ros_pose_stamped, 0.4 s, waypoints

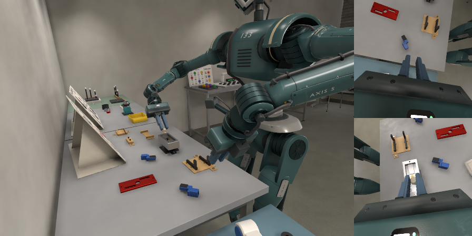R 424 -130 107, -13 69 -72, 98 19 1, 15. L 369 323 155, 10 -57 -82, -98 -20 1, 16. Base. Camera 584 782 421, -23 -93 -28, -96 26 -7
right_pose: {position: {x: 0.4237, y: -0.1297, z: 0.1073}, orientation: {x: -0.587, y: -0.716, z: -0.242, w: 0.288}}
right_gripper: {position: 0.0148}
left_pose: {position: {x: 0.3688, y: 0.3233, z: 0.1553}, orientation: {x: 0.738, y: -0.603, z: 0.231, w: 0.196}}
left_gripper: {position: 0.0162}
base: {forward: 0.0000, left: 0.0000, turn_left: 0.000}

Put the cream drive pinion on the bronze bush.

right_pose: {position: {x: 0.4147, y: -0.1100, z: 0.0954}, orientation: {x: -0.604, y: -0.737, z: -0.195, w: 0.233}}
right_gripper: {position: 0.0000}
left_pose: {position: {x: 0.3689, y: 0.3239, z: 0.1553}, orientation: {x: 0.738, y: -0.603, z: 0.231, w: 0.195}}
base: {forward: 0.0003, left: -0.0003, turn_left: 0.000}
